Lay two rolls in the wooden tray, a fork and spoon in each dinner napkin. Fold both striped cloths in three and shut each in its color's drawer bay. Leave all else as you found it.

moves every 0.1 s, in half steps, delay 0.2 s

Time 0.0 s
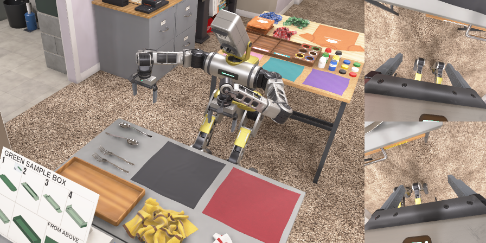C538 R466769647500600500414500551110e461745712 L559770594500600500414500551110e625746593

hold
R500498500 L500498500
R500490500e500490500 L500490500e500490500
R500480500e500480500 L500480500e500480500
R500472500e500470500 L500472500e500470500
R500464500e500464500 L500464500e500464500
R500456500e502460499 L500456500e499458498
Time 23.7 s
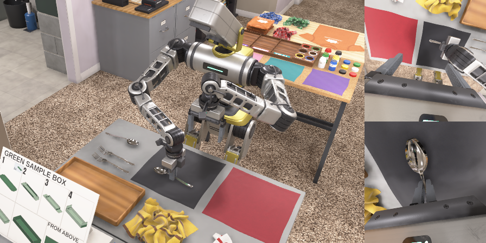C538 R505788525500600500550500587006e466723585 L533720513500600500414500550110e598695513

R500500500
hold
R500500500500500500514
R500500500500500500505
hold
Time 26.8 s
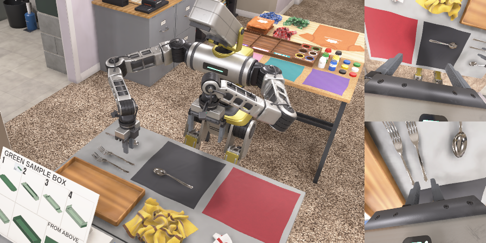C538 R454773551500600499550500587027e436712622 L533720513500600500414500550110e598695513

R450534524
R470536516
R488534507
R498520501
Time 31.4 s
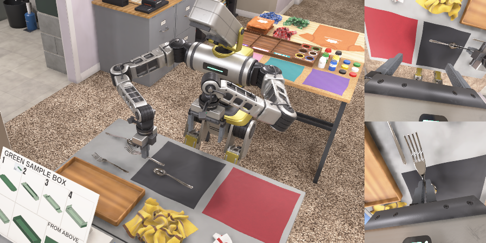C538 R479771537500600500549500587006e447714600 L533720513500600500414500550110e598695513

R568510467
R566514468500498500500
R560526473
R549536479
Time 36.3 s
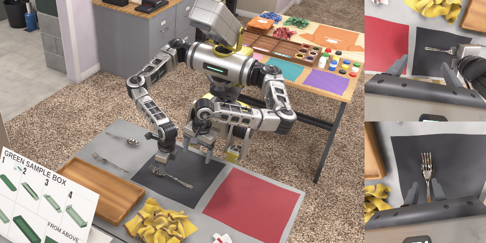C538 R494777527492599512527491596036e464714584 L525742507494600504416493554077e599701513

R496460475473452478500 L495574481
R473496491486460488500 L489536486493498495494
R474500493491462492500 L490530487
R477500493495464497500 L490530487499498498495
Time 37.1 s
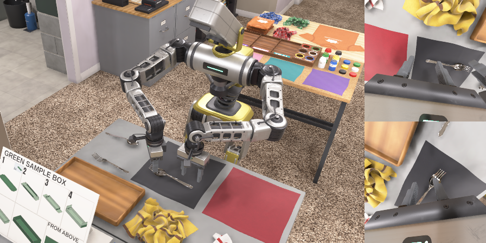C538 R484771523500600500470500595040e456711589 L522762499500600500414500550053e592708514

R481504495500466500500 L493520491
R479506496500466500500 L491516492498500501497
R482508496500466500500 L494516492
R480510498500468500500 L494518492
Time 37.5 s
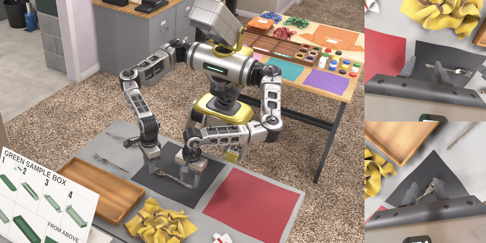C538 R480772522500600500446500584040e456711590 L520767497500600500414500550046e590710515

R482510496500466500500 L494520492
R481512495498466501500 L492522493500500500495
R482518496498466501500 L492528493
R482524496500468500500 L492538493e488508504
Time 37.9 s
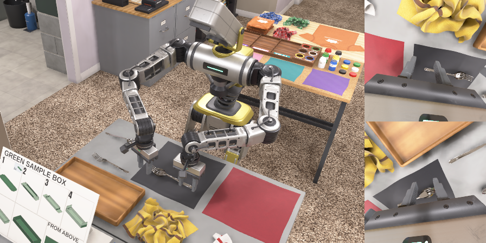C538 R476774521500600500426500567040e456711590 L519771495500600500414500550041e588712516

R488538497500478500500 L496554495
R494550499500488500500 L498564497500498500500
R497548500 L499558498
R498538501 L500540500
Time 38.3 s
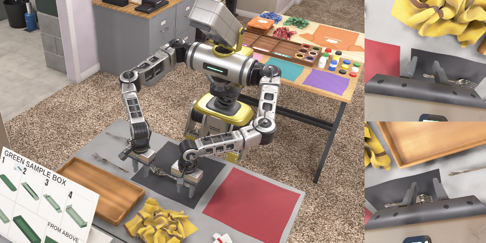C538 R472781520500600500414500551040e457715590 L518781494500600500414500550041e585717517

R500520500 L500520500
hold
hold
R500500500
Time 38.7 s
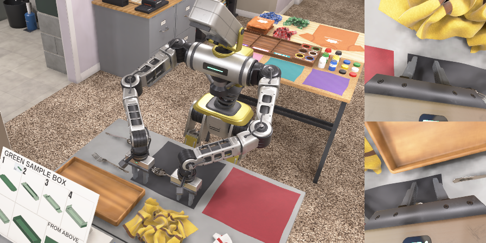C538 R472788520500600500413500550040e458718590 L517788494500600500413500550041e584719518

hold
R500506500 L501504502
R500510500 L501508502
L501506502
hold
R500500500
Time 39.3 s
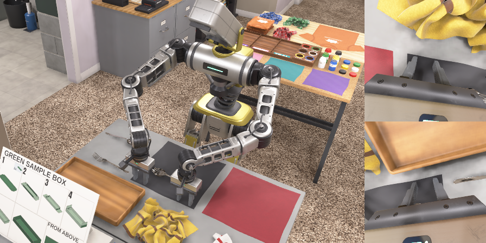C538 R472789520500600500414500550040e458718590 L518789494500600500413500550041e584720518

hold
L500502500
R500504500 L500504500
R500506500 L500506500
R500506500 L500506500
R500508500 L500508500500500500497
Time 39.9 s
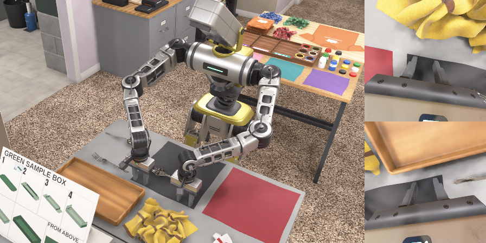C538 R472790520500600500414500550040e458718590 L518790494500600500413500550041e584720518

hold
hold
hold
R500508500502500499494 L500510500502500499496
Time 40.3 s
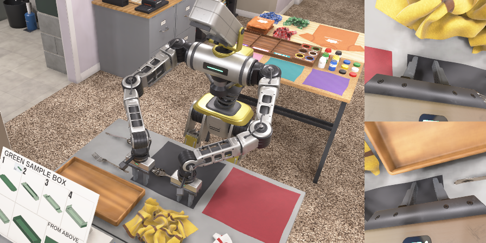C538 R472790520500600499414500550040e458718589 L518790494500600499413500550038e584720518

R502508499
R503508498500500500496 L498508501500500500495
hold
R504508499500500500494 L500508503502500499495
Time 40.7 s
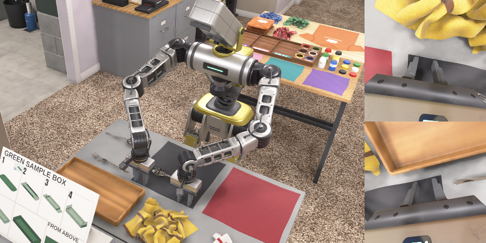C538 R472790520500600500414500550031e459719589 L517790494500600500413500550030e584720518

R504508499 L497508502
R504508499502498499496 L495508504500500500496
R504508499 L495508504
R504508499502500499496 L497508502502500499495
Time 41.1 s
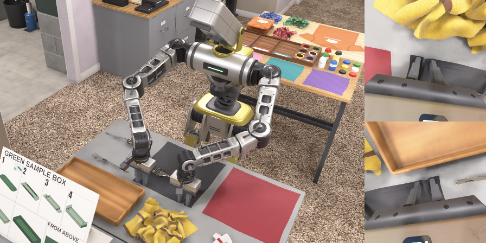C538 R473790520500600499413500550021e459719589 L516790495500600499413500550021e583720519

R504508499 L495508504
R504508499500500500495 L495508504500500500496
R506508498
R504508499500500500497 L498508504502500499496
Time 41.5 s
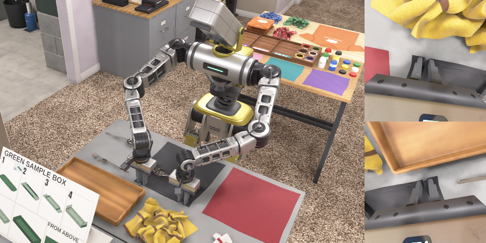C538 R474790519500600500413500550012e460719588 L515790495500600499413500550013e582720519

R504508499
R504508499502500499497 L497508502500502500497
R506508498 L495508504
R506508498 L495508504502500499500
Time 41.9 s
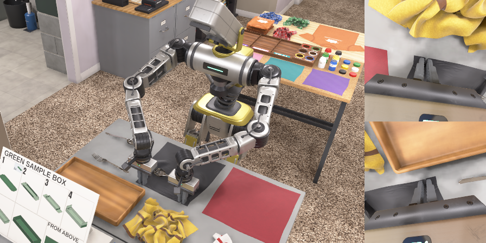C538 R475790519500600499413500550007e460719588 L515790496500600499413500550006e582720519

R504508499
R503508498 L497510502
L497508502500500500490
hold
